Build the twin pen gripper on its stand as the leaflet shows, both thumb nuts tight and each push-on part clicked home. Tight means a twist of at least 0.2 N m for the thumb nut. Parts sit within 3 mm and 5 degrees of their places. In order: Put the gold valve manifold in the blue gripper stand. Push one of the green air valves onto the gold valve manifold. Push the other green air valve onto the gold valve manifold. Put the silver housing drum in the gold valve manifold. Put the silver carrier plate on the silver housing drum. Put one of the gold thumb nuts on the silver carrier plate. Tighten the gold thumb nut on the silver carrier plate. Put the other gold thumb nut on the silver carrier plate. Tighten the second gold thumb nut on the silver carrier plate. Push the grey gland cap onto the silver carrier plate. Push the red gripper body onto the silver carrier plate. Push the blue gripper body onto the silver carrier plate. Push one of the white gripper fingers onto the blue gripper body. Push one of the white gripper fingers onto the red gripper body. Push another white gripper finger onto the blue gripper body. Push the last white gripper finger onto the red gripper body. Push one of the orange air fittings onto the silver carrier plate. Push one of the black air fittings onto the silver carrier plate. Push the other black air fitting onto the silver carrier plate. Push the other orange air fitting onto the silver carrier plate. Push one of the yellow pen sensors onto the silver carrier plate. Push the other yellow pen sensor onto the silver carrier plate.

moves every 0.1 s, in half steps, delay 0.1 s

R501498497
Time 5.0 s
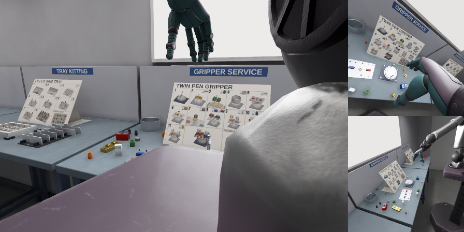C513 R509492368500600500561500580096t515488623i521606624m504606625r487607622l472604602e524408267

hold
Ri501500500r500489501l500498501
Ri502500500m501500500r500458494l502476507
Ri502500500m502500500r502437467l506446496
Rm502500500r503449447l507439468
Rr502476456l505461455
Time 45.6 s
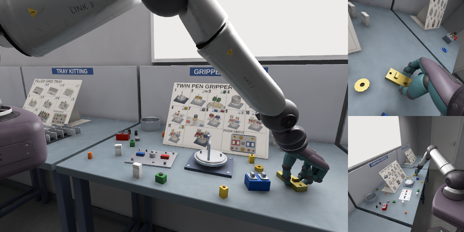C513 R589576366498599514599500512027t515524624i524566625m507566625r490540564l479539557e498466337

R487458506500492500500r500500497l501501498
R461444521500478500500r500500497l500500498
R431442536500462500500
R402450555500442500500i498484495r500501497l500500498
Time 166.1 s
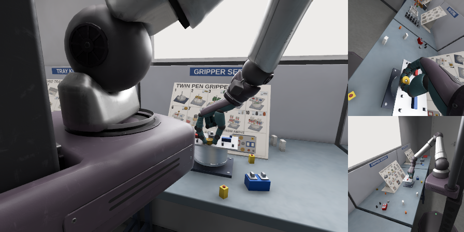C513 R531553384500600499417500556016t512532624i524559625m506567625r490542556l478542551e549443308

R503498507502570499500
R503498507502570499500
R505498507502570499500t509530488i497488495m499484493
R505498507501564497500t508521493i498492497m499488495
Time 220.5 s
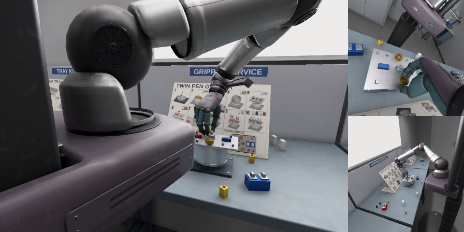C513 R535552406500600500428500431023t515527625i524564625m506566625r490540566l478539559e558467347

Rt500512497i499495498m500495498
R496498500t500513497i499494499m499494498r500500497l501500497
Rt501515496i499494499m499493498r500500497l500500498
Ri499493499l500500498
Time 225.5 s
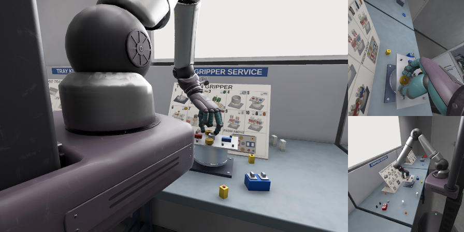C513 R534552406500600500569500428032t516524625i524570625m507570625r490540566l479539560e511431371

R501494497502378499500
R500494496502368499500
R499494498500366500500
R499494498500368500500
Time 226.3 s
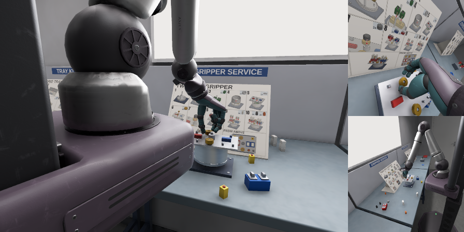C513 R535551407500600500591500542032t515524625i524570625m507570625r490540566l479539560e509419354

R498496496501394502500
R498496496501390502500
R500494496501388502500
R503496497503382501500
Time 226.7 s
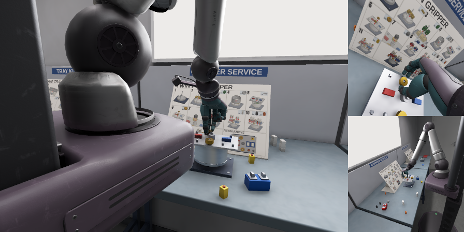C513 R534551407500600499548501588032t515524625i524570625m507570625r490540566l479539560e523421339

R505496496503376501500
R507500497503370501500e625624405
R507500497503368501500e603624447
R504502498503368501500t499499500
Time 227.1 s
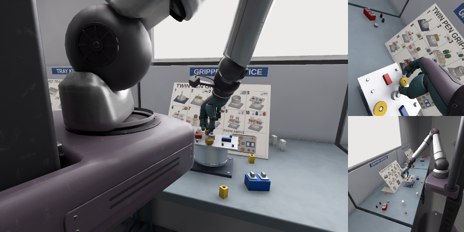C513 R534551406500600499470501595031t516524625i524570625m507570625r490540566l479539560e545437319

R502502499501368502500
R502502499501368502500
R499504498499366503500
R499504498499366503500
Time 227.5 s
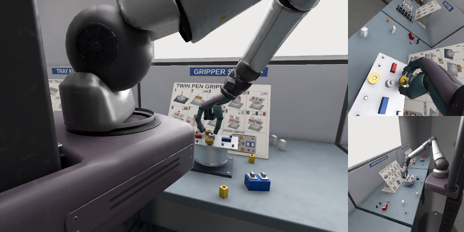C513 R534551406501600500411501546032t515523625i524570625m507570625r490540566l479539560e557455321

R500504500498366501500t500503500i500499500m500497500
R500502500500368500500t500506500i500496500m500495500
R498502501500368500500m500495500
R497502499498398501500t500505500i500496500m500495500
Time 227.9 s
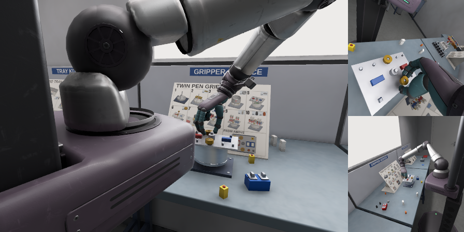C513 R535552406500600501405500470028t515526625i524569625m507568625r490540566l479539560e560464338

R498500501497440499500t500501500i500496500m499500500
R499500498i500496500
Rt500503499i500501500m500499499
Rt500512497i499497499m500494498r500500499l500500499
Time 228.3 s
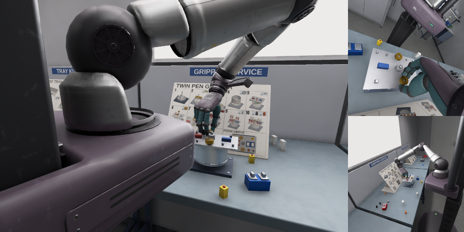C513 R534552406500600500427500431023t515527625i524565625m506565626r490540566l479539560e557466348

R499500498500502500500t501515496i499496499m500493498r500500497l500500497
R499500498500532500500t501512497l501500497
R499500498500574500500t501513497r500500497e517498447
R499498498500610500500t501515496i500494498m500493498r500500497l501501497
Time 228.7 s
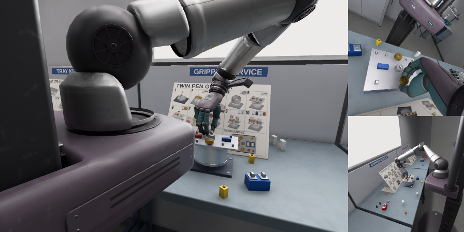C513 R534553406500600500422500437020t515529624i523565625m506564625r490540563l479539557e557466347

R499498498500628500500t502517495i499493498m500492497
R499500498500632500500t502519494i499492498m500491497r500500497
R499500498503634501500t502521493i499492497m499490496r500500497l500500498
R499498498503632501500t502522493i499491497m499489496l500500498
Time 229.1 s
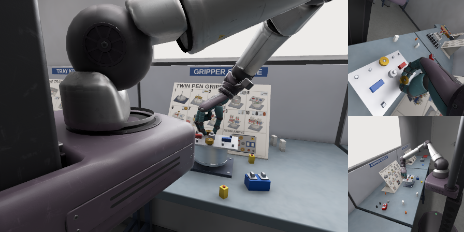C513 R535553406501600499400501506019t515530624i524564625m507564625r490540560l479540554e560462333

R497498499503632501500r500501497l500500498
R497498499502632499500l500501498
R497498499502632499500
R497500499502632499500r499501499
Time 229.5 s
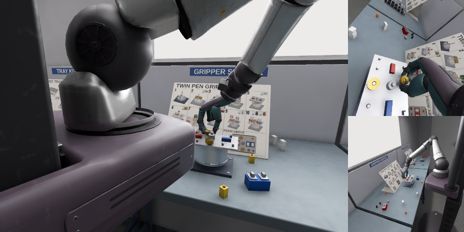C513 R534553406500600499426500568019t515530625i524564625m506564625r491541557l479540552e555450318

R498500501500632500500
R498500501500628500500r499501499l500501500
R498500501501620497500
R498500501501612497500
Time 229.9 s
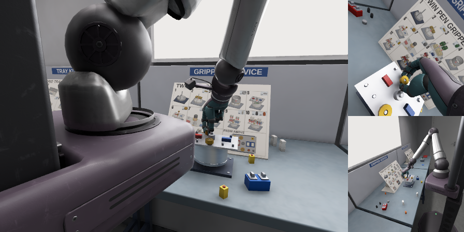C513 R534553406499600499504501600019t515530625i524563625m506563625r490542556l478541551e540432325

R500498500501608497500e372446622
R500498500499604498500
R500498500499602498500e392480599
R501498502499600498500
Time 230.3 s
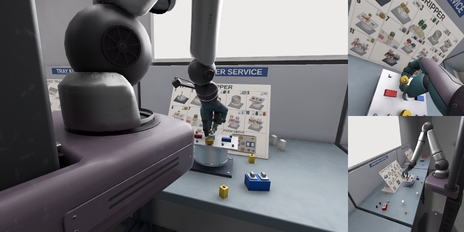C513 R534553406499600500563501577019t515530625i524563625m506563625r490542556l478542551e519421345

R501498502499604498500e442506568
R503498501499612498500
R503500501497622499500e494528557
R500500500498628501500
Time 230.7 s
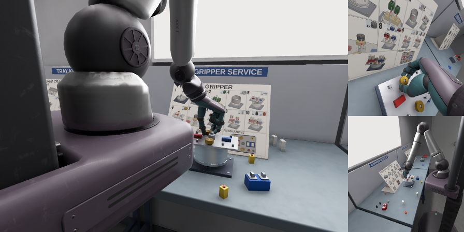C513 R535553406500600501597500524019t515529625i524562624m506562625r490542556l478542551e508421357

R500500500498632501500
R500500500498632501500
R497500499499622503500t502517495i499496499m500494498r500501500e535550546
R497500499499584503500t501505499i500499500m500498499r500501500
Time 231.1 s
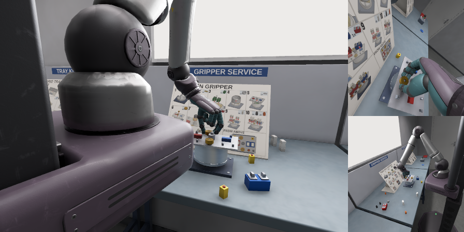C513 R535553406501600501586500449019t515529625i524562624m506562625r490542556l478542551e509427367

R500500500499544503500t500498500i500501500m500501500r500499500
R500500500t500496500i500503500m500503500r500499500
Rt500494500i500505500m500505500
Rt500495499i500508500m500506500r500499504l500498504
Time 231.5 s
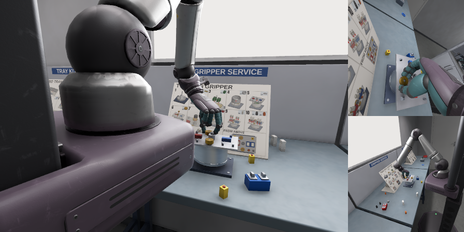C513 R535553406500600500568500427025t515525625i524565625m506565625r490542556l478542551e513431370

Rt500498499i500504500r500499503l500499503
Rr500499507l501498506
Rt500501500l501499504
R499496498i500500501l501499504
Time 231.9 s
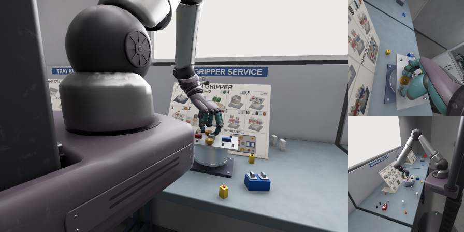C513 R534553406500600500569500427033t515522624i524570625m506570625r490540562l479539556e513432370

R499494498500490500500r500500502
R499494498500452500500r500500502l500500502
R501496497500410500500l500500501
R501494497502380499500
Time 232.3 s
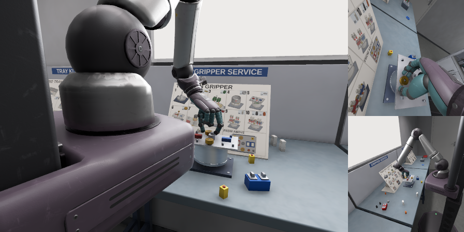C513 R534552406500600500578500438033t515523624i524570626m506570625r490540565l479539559e513431369

R501494497502370499500
R499494498502368499500
R498494496500370500500
R497494497500378500500
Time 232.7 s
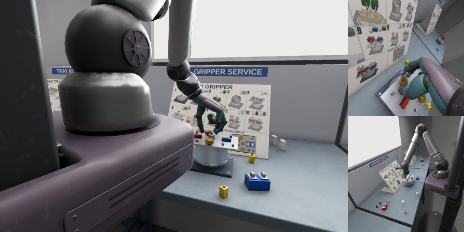C513 R535551407500600500600500509033t515523624i524570626m506570625r490540566l479539560e509423360

R496494495500388500500
R498496494500394500500
R497496493501398502500e571502422
R499498494501398502500e597516406
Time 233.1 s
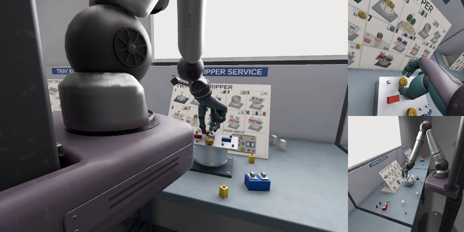C513 R534551407500600500578500563033t515523624i524570626m506570625r490540566l479539560e511419351

R499496494501396502500
R503496497501392502500
R501496497503386501500
R506496498503380501500e636602376
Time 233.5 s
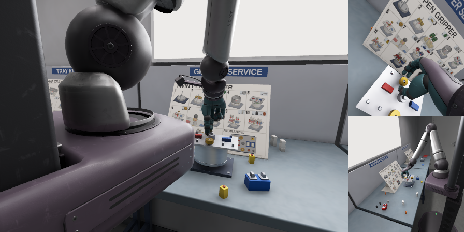C513 R533551406500600498518502598033t516523624i524570626m506570625r490540566l479539560e527423334

R506498498504374500500
R507498497503370501500t499500500
R506502498503368501500
R504502498501368502500
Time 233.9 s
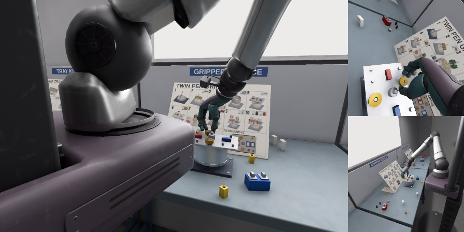C513 R534551406501600499447501585032t515523624i524570626m506570625r490540566l479539560e548441317

R502504499501366502500
R500502500501366502500
R500502500498366501500
R500502500498368501500
